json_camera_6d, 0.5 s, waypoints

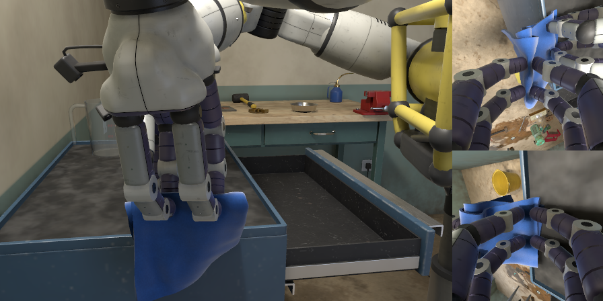R -90 95 638, 8 93 -37, -7 38 92, 8, tips 30 -17 234, 29 16 235, -29 17 235, -29 -17 234. L -46 59 519, 11 85 52, 11 -53 84, 3, tips 30 17 233, 29 -12 231, -29 -14 232, -29 15 233. Camera 1242, 0 -97 -24
{"right": {"position": [-0.090, 0.095, 0.638], "rotation": [-0.994, 0.047, -0.097, -0.072, 0.376, 0.924], "gripper": 0.008, "thumb": [0.030, -0.017, 0.234], "index": [0.029, 0.016, 0.235], "middle": [-0.029, 0.017, 0.235], "ring": [-0.029, -0.017, 0.234]}, "left": {"position": [-0.046, 0.059, 0.519], "rotation": [-0.987, 0.037, 0.158, 0.115, -0.531, 0.840], "gripper": 0.003, "thumb": [0.030, 0.017, 0.233], "index": [0.029, -0.012, 0.231], "middle": [-0.029, -0.014, 0.232], "ring": [-0.029, 0.015, 0.233]}}

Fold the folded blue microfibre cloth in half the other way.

{"right": {"position": [-0.090, 0.098, 0.638], "rotation": [-0.994, 0.049, -0.097, -0.072, 0.376, 0.924], "gripper": 0.013, "thumb": [0.030, -0.017, 0.234], "index": [0.029, 0.021, 0.236], "middle": [-0.029, 0.020, 0.236], "ring": [-0.029, -0.017, 0.235]}, "left": {"position": [-0.044, 0.077, 0.515], "rotation": [-0.992, 0.025, 0.126, 0.093, -0.538, 0.838], "gripper": 0.000, "thumb": [0.030, -0.009, 0.220], "index": [0.029, 0.021, 0.214], "middle": [-0.029, 0.021, 0.213], "ring": [-0.029, -0.023, 0.213]}}
